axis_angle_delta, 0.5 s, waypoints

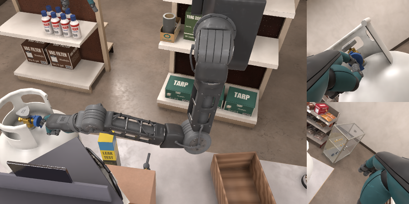R 527 57 681, 0 0 -100, 100 0 0, 96, tips 15 -12 123, 21 106 124, 4 106 125, -13 107 122. L 561 392 356, 42 0 -91, -91 0 -42, 0, tips 33 -78 95, 28 -107 122, 6 -40 64, -10 -38 59. Base. Camera 87 926 1152, 13 -68 -72, -98 -18 -1

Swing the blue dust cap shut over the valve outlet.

right position: 0.0 0.0 0.0
left position: -2.2 -0.4 0.1; rotation: -0.11 0.88 0.45 1.3; thumb: 0.0 0.0 0.0; index: 0.0 -0.6 -0.2; middle: 0.0 0.0 0.0; ring: 0.0 0.0 0.0
base: 0.0 0.0 0.0
